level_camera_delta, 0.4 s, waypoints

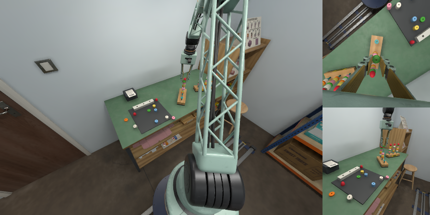R 220 553 899, -1 100 -2, -98 -1 22, 29. Camera 785, 0 72 69, 100 0 0

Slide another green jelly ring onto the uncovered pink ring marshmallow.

R506515505502500499497
